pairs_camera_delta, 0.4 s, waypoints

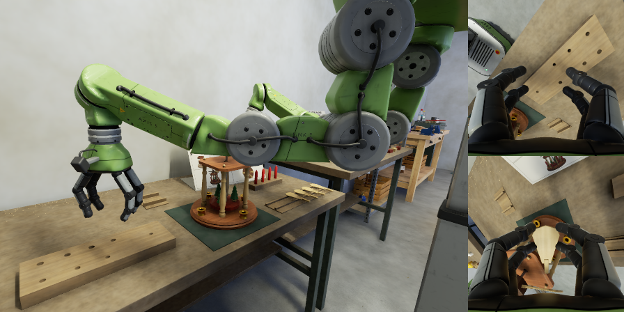R 7 -30 973, -43 90 5, 85 39 36, 30, tips 19 -23 146, 18 23 146, -18 24 146, -18 -24 146. L -268 116 511, -4 97 22, -100 -6 8, 63, tips 19 39 146, 18 -39 147, -18 -39 147, -18 38 146. Base. Camera 1160, 5 -97 -22

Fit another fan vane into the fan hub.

R: position x=-51 y=-29 z=-24 rotation rx=-1.7 ry=+4.2 rz=+7.4 grip=-15 thumb thumb_x=+0 thumb_y=+5 thumb_z=-2 index index_x=+0 index_y=-8 index_z=-2 middle middle_x=+0 middle_y=-10 middle_z=-3 ring ring_x=+0 ring_y=+10 ring_z=-3 | L: position x=+0 y=+0 z=+0 grip=-1 thumb thumb_x=+0 thumb_y=+0 thumb_z=+0 index index_x=+0 index_y=+0 index_z=+0 middle middle_x=+0 middle_y=+0 middle_z=+0 ring ring_x=+0 ring_y=+0 ring_z=+0 | base forward=+0 left=+0 turn_left=+0.0
